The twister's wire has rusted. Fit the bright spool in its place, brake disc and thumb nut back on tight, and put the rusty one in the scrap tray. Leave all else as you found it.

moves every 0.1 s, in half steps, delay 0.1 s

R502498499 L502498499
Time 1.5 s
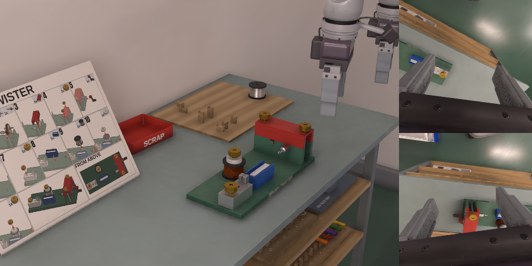C526 R607634607500600500468500405094e626510595 L563622534500600500468500405094e598509510

B504500497
B513500490
B525500480
L494502501 B537499470
B546498463
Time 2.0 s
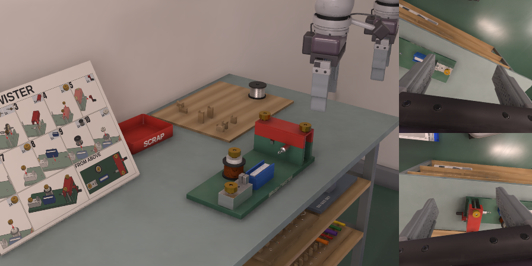C526 R605633611500600500464500407094e623510598 L558621540499600500464500407094e592509513

B553498458
B557498455
B558498454
B555498456
B549498461
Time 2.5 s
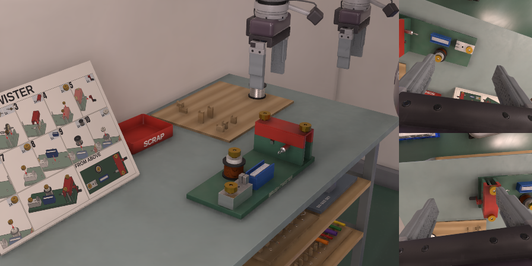C526 R592634632500600500450500414094e610510615 L534622569500600500450500414094e566509536

B540498468
B529499477
B516500487
hold
R504496493
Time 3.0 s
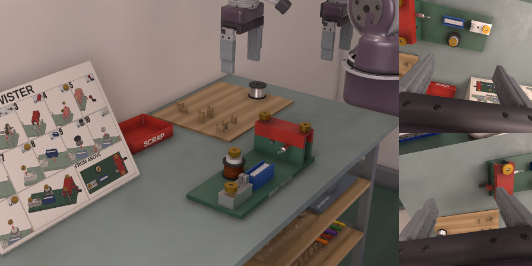C526 R587634645500600499442500419094e603510627 L524622587500600500442500419094e551509553

hold
hold
hold
hold
hold
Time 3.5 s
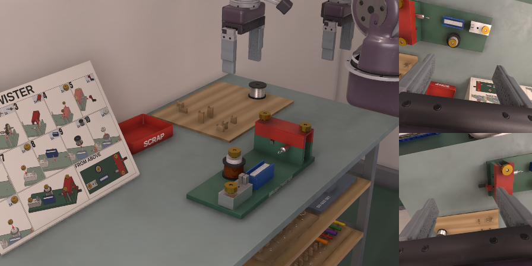C526 R587634644500600500442500418094e603510627 L524622587500600500442500418094e550509554

hold
hold
R504498498 L501498501500502500500 B500499503
R508500500500504500500 L502500507500504500500 B500499507
R514500502500506500500 L505500513500504500500 B500498512
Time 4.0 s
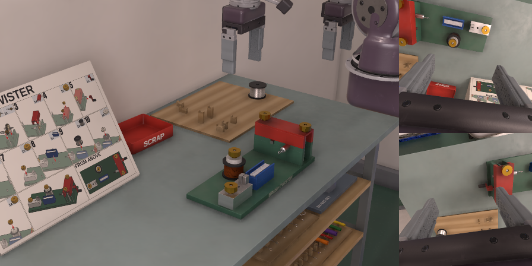C526 R587633644500600500442500418094e603510628 L524622587500600500442500419094e550509554

R518498501500506500500 L508498515500506500500 B500497515
R521498501500506500500 L509498514500506500500 B500496517
R521498501500506500500 L509498514500506500500 B500497517
R517498500500506500500 L506498511500506500500 B500497514
R511498497 L503498506 B500498509
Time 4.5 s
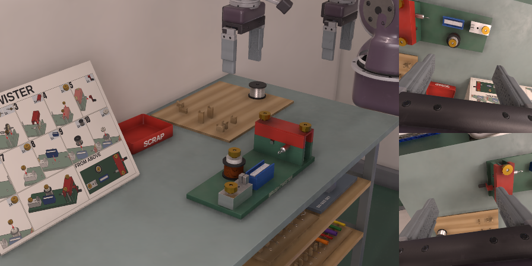C526 R587634644500600500442500418094e602510629 L524622587500600499442499418094e551510553

hold
L501500499 B500500501
R503498497 L503500500 B500500502
R506498497500502500500 L504498502501502501500 B500499504
R509498497 L503498503501504501500 B500499505
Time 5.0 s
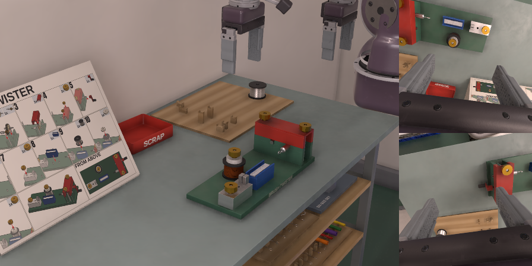C526 R587634644500600500442500418094e601509629 L524622587500600499442500418094e552511553

R510498499500504500500 L504498504 B500499507
R511498500 L504498507500504500500 B500498508
R513498499501504499500 L504500507 B500498510
R514500501500504500500 L505500509500504500500 B500498511
R516498499500506500500 L506498510501506499500 B500498512
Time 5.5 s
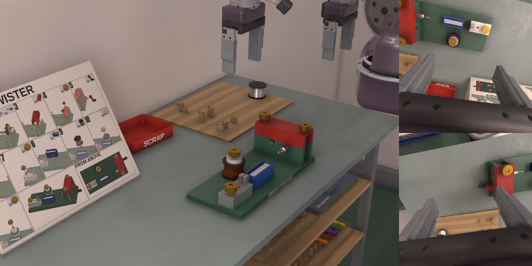C526 R587634644500600500442500418094e601509630 L524622587500600499442499418094e553511553

R517498498500506500500 L506498510502506499500 B500497513
R517498498500506500500 L506498513500506500500 B500497514
R518498500500506500500 L507498515500506500500 B500497515
R520498499502506499500 L507498515500506500500 B500497516
R520498499502506499500 L506498513500506500500 B500497517
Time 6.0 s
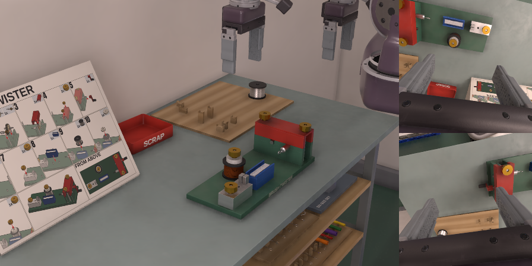C526 R588634644500600499442500419094e600509631 L524622587500600500442500419094e554512553

R520498500500506500500 L508498514500506500500 B500497517
R522498499500508500500 L508498514501506502500 B500496518
R523498500500508500500 L508498517501508502500 B500496518
R523498501500508500500 L507498517502508499500 B500496518
R522500499500506500500 L509498516502508499500 B500497518
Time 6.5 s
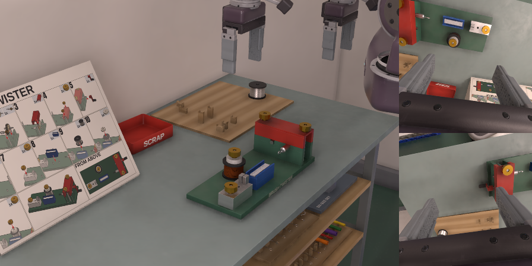C526 R588633644500600500442500419094e598508633 L524622587500600499442499419094e555513553

R522500500500506500500 L507500514500506500500 B500497518
R521498498500506500500 L507500514500506500500 B500497517
R521498499502508499500 L509498513500506500500 B500496516
R521498499502508499500 L508498514500508500500 B501496516
R520498502500506500500 L507498515 B501497516
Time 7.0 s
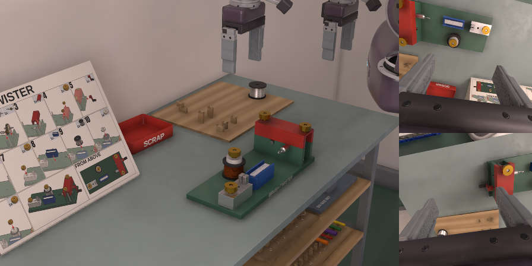C526 R588634644500600500442500419094e597508634 L524622587500600499442500419094e557514553

R517498501500506500500 L505498513503506501500 B500497515
R515498498500506500500 L505498509503506501500 B500497514
R517496497500504500500 L507498508500506500500 B500498513
R515498499500504500500 L508498510500504500500 B500498512
R513498500500504500500 L506500508500504500500 B500498510
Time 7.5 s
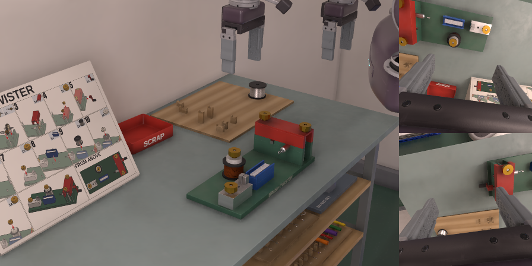C526 R587634645500600500442500419094e595507635 L524622587500600500442500419094e558515552

R512498498500504500500 L504498507500504500500 B500498509
R511498499 L503498505 B500498508
R508498498501502502500 L504498503500502500500 B500499506
R508498498 L504498503 B500499505
R507498496500502500500
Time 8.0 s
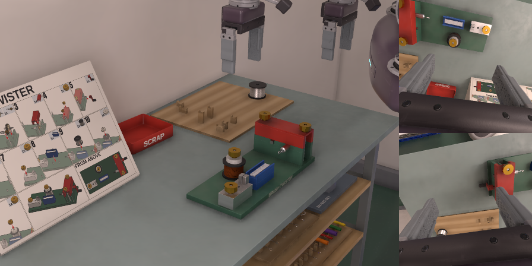C526 R587634645500600500442500418094e594507636 L524622587500600499442500419094e558515553

B500500502
hold
hold
hold
hold
hold
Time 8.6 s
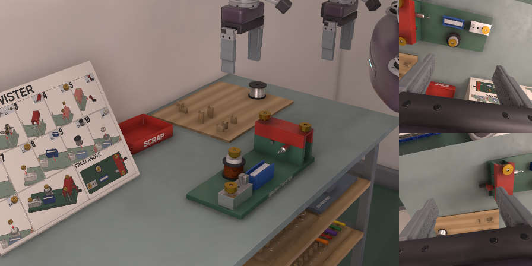C526 R587634645500600500442500419094e594507636 L524622587500600499442500418094e558515553

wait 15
R501506497e500508500 L501506497e500508500
R501518497e500520500 L501518497e500520500
R503530496e502532499 L503530496e500532500
R503540496e499542503 L503542496e500540500
R501552497e493552508 L501552497e497548504
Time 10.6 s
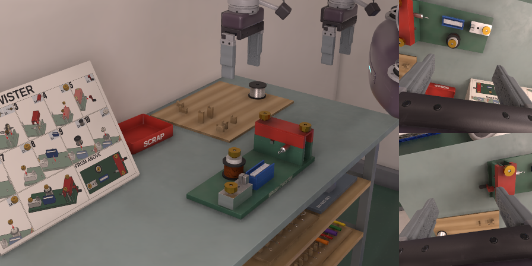C526 R587638645500600500442500418094e594511637 L524626587500600499442500418094e558519553

R502550499e495550507 L501550497e497548504
R502542499e500544500 L501542497e500544500
R501540497e500542500 L504540498e502542499
R503540496e500544500 L503540496e500544500
R501538497e501542497 L501538497e500542500
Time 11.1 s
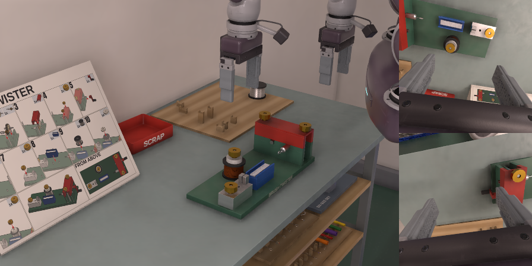C526 R587651645500600500442500419094e593524638 L524639587500600499442500418094e558532553

R501540497e500542500 L501540497e500542500
R501540497e500542500 L501542497e500542500
R501540497e500542500 L501540497e500542500
R501540497e500542500 L502538499e500540500
R504536498e504538498 L504536498e502540499
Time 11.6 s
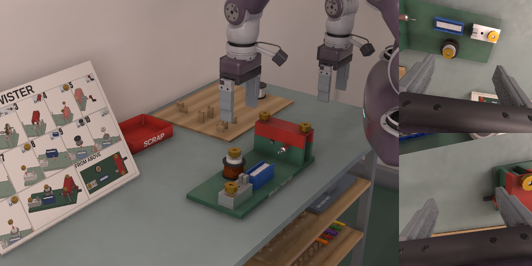C526 R587662645500600500442500419094e593536638 L524651587500600499442500418094e558543553

R502526499e510530488 L503528496e505536496
R501512497e508516489 L501512497e505520496
hold
hold
hold
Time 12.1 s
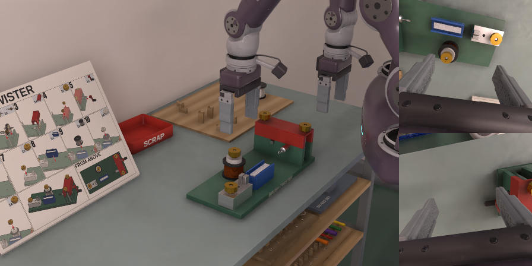C526 R587668644500600500442500419094e594542636 L524657587500600499442500418094e559550552

hold
L502502499500500500460
L502510504500504500460
L501520511500508500461
L498534519501512502500
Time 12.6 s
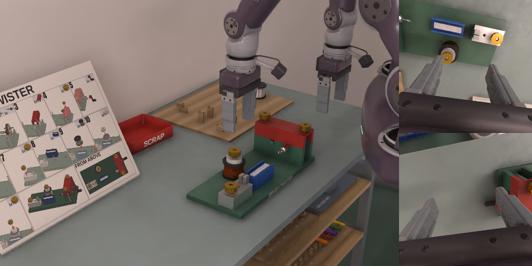C526 R587668644500600500442500419094e594542636 L524658588500600499442500419055e558551553

L497544526503516501500
L499548530502518499500
L497546530501518502500
L497546530501518502500
L499542530503518501500
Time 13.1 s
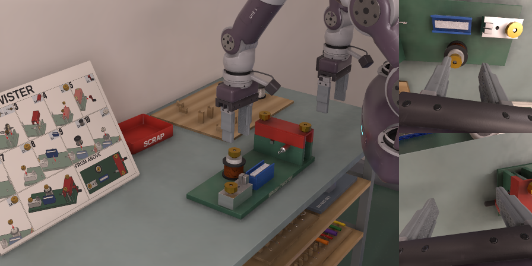C526 R587669645500600500442500419094e594542636 L523669595500600499431500428046e555561561

L500534522503514501500
L500524513503508501500
L501510506
L501500502500502500500
L502498499
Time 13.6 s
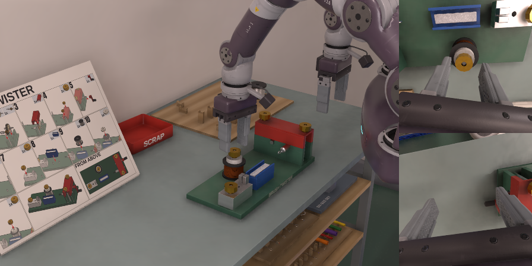C526 R587669644500600500442500419094e594542636 L522678600500600500424500436046e553568565

hold
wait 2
L502498495
L502496495
hold
hold
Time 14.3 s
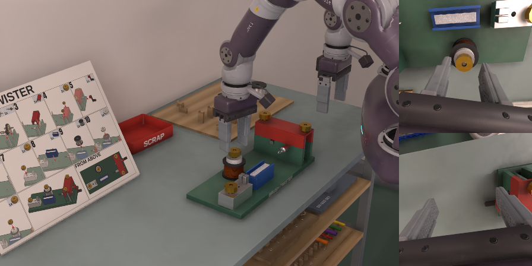C526 R587669644500600500442500419094e594542636 L523677600500600500423500436046e553568565

hold
L502506499
L502512499
L503520501
L503526501501498502500
L503522501
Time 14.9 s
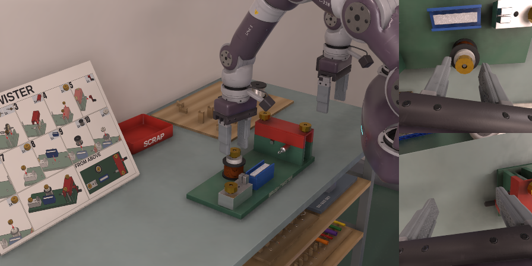C526 R587669644500600500442500419094e594542636 L523680601500600500423500436046e552570566

L504514498
L502506499
hold
hold
hold
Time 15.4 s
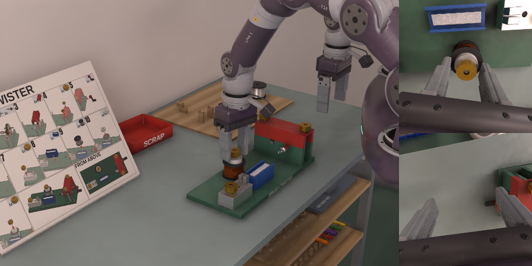C526 R587669644500600500442500419094e594542636 L523684601499600500424500435046e552573567

L500498496500500500492
L498498496500500500479
hold
hold
hold
L499498498500500500490
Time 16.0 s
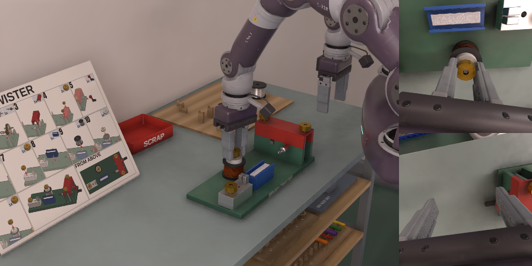C526 R587669644500600500442500419094e594542636 L523684601500600500424500435029e552573567

L499498498500500500490
L501498497500498500490
L501498497500494500500
L501498497500490500500
L501498497500488500500
L500498500500486500500
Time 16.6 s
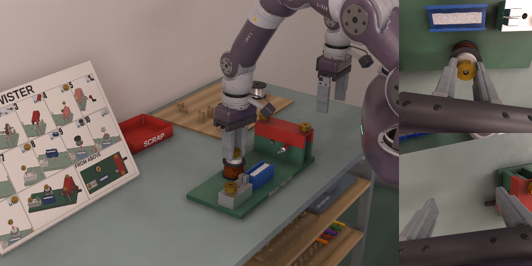C526 R587669645500600500442500419094e594542636 L523684601500600500426500433028e552573567

L500498500500486500500
L500498500500484500500
L500498500500482500500
L500498500500486500500
hold
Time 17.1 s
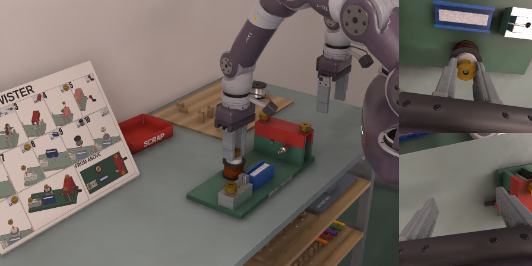C526 R587669644500600500442500418094e594542636 L523684601500600500436500423028e552573567

hold
L500498500500498500506
hold
L502498499
hold
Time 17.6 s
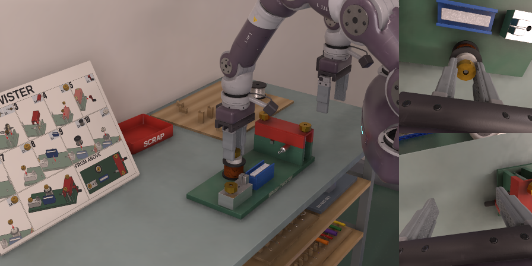C526 R587669644500600500442500419094e594542636 L523684601500600500439500421029e552573567

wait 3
L502498499501492502500
L502498499501476502500
L501498497500462500500
L501498497502458499500
L502498499502460499500
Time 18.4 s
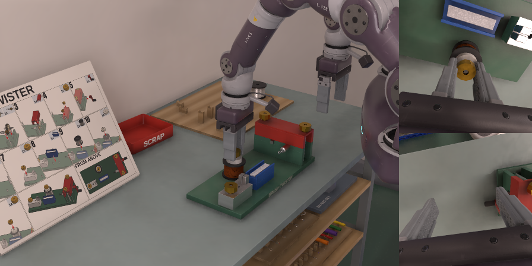C526 R587669644500600500442500419094e594542636 L523684601500600500452500412029e552573567

L502498499500460500500
L502498499500458500500
L501496497500458500500
L501496497500458500500
L502496499501460502500
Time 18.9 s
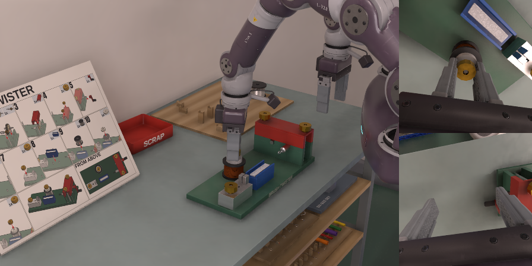C526 R587669644500600500442500419094e594542636 L523684601500600500489500401029e552573567

L502496499501460502500
L502496499502460499500
L501496497502458499500
L501496497502460499500
L501496497500476500500
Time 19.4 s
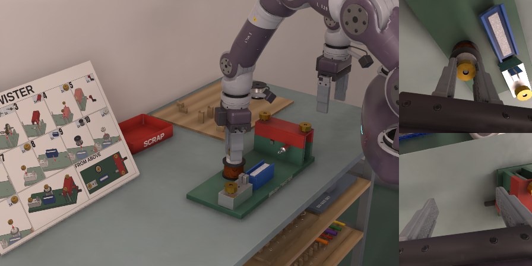C526 R587669644500600500442500419094e594542636 L523684600500600500528500404029e552573567

hold
hold
hold
L501496497501478502500
L501496497501438502500
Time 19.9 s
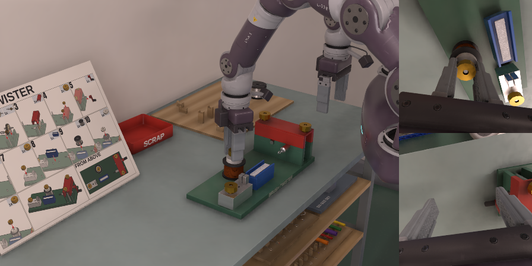C526 R587669644500600500442500419094e594542636 L523684600500600500540500408029e552573567

L503496496500412500500
L503496496502402499500
L503496496502400499500
L504496498500400500500
L504496498500402500500
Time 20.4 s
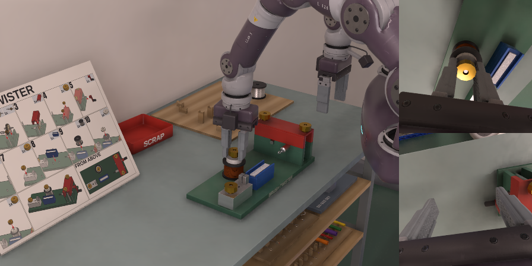C526 R587669645500600500442500419094e594542636 L523684600500600500595500468029e552572566

L504498498500408500500
L502498499500442500500
L502498499500480500500
hold
hold
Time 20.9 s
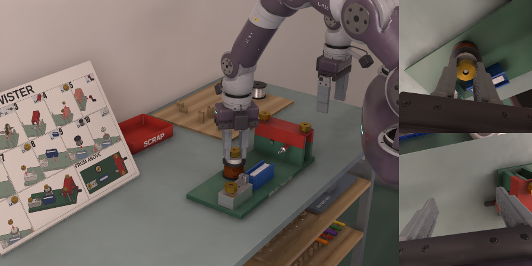C526 R587669644500600500442500419094e594542636 L523684600500600500598500521029e552573566

L501496497
L501494497
hold
hold
L501498497500500500516
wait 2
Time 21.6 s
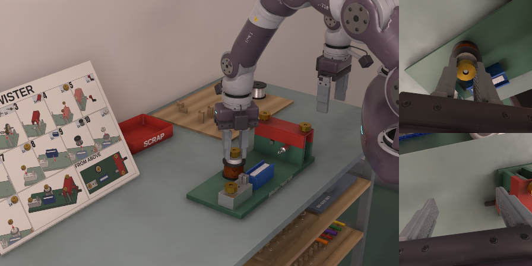C526 R587669644500600500442500419094e594542636 L523684600500600500598500521037e552572566

hold
hold
L504498498500522500500
L502498499500570500500
L502498499500606500500
L502500499500618500500
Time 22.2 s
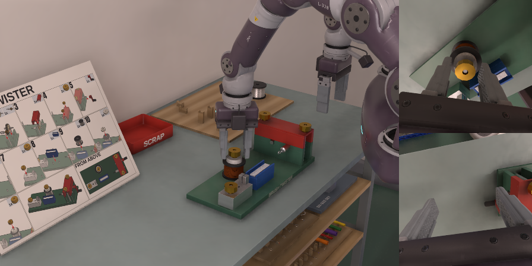C526 R587669644500600500442500419094e594542636 L523684600500600500600500498045e552572567

L502500499500620500500
L502498499500620500500
L502498499500618500500
L499498498500620500500
L499498498500620500500
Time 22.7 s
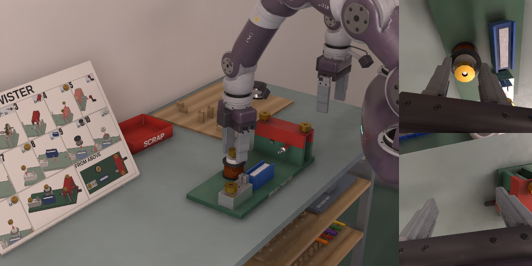C526 R587669644500600500442500419094e594542636 L524684600500600500542500409045e552573567

L501498497500620500500
L502498499500618500500
L502498499500618500500
L501498497500620500500
L499498498500620500500
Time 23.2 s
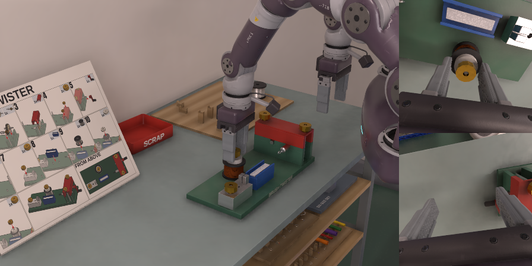C526 R587669644500600500442500419094e594542636 L523684601500600500437500422045e552573567

L499498498500596500500
L501498497501550502500
L504498498501514502500
L504498498
hold
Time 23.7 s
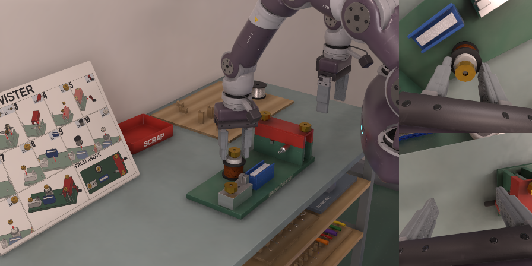C526 R587669644500600500442500419094e594542636 L523684601499600501402499479045e552573566

hold
L501498497500500500496
hold
L501498497500500500496
hold
L501500497500500500496
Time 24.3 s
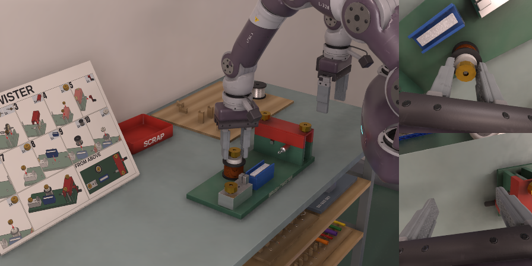C526 R587669644500600500442500419094e594542636 L523684601499600501402499479037e552573566

hold
L502498499500500500496
hold
L502498499500500500496
hold
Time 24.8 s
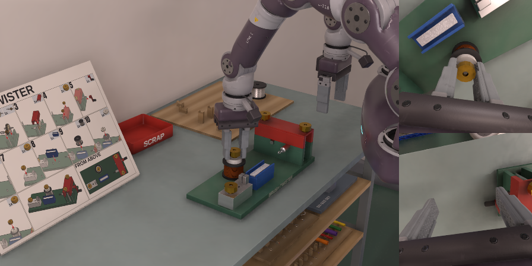C526 R587669644500600500442500419094e594542636 L523684601499600500402500479029e552573567

hold
hold
L501498497
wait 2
L501498497500478500500
L501498497500434500500
L501498497500402500500
L501498497500390500500
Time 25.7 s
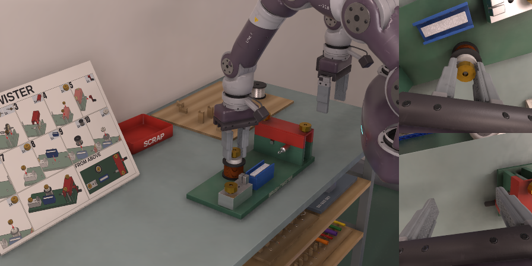C526 R587669644500600500442500419094e594542636 L523684601500600500414500449029e552573566

L501498497500390500500
L501498497500388500500
L501498497500388500500
L501498497500388500500
L501498497500388500500
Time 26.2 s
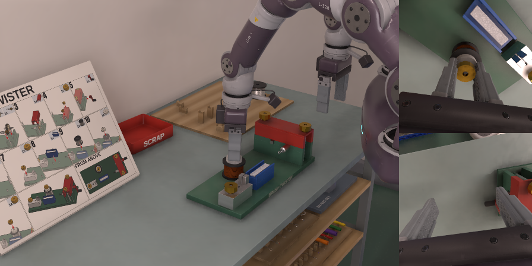C526 R587669645500600500442500419094e594542636 L523684600500600500500500400029e552573567

L501498497501388502500
L501498497501390502500
L501498497500390500500
L501498497502388499500
L501498497503388501500
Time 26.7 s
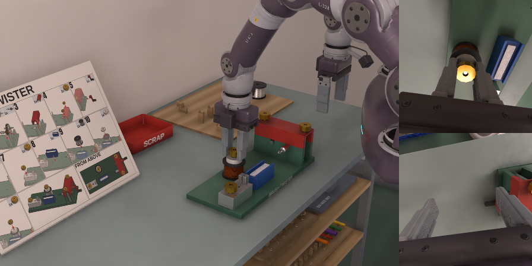C526 R587669644500600500442500419094e594542636 L523684600500600499587500450029e552573567

L502498499500386500500
L502498499500408500500
L502498499500454500500
hold
hold
